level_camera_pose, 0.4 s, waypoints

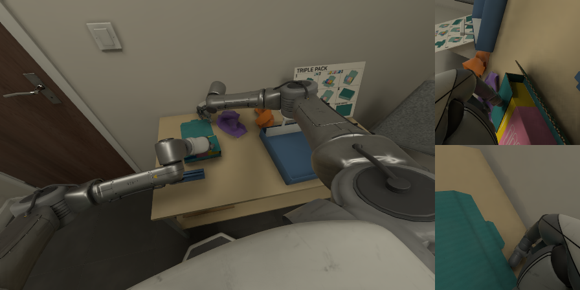R -72 582 661, 9 99 -8, -71 12 70, 25, tips 15 22 122, 17 79 123, 7 47 80, -11 43 72. L -80 542 423, -16 78 61, -96 3 -28, 72, tips 9 8 133, 17 -114 134, 7 -47 80, -11 -43 71. Base. Camera 589, 0 78 63, 100 0 0
R482646415509599492429512570025t500500500i500500500m500500500r500500500 L480635356484578561404503472072t500500500i500500500m500500500r500500500 B500500500

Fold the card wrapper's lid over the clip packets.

R482646414509599491429512570025i500499500m500499500 L480638355485579560404503472071t500498500i506499500
